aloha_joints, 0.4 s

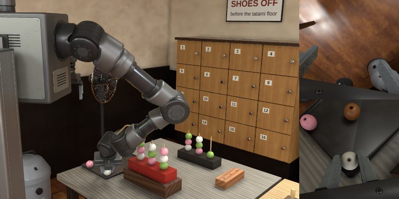R joints 32 50 -114 114 38 -49 -125, 338 -239 31, 56 21 -80, 34 -94 0, 30. L joints 51 -16 -14 60 4 -113 18, 650 44 277, 0 0 -100, 0 100 0, 110. Torso joints 930. Camera -961 -617 658, 96 14 -23, 15 -99 1
[0.898, -0.278, -0.245, 1.040, 0.063, -1.969, 0.309, 1.00, 0.558, 0.870, -1.984, 1.993, 0.655, -0.850, -2.182, 0.27, 0.930]

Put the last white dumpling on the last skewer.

[0.898, -0.278, -0.246, 1.040, 0.063, -1.969, 0.310, 1.00, 0.624, 0.962, -1.984, 2.185, 0.668, -0.944, -2.234, 0.20, 0.931]
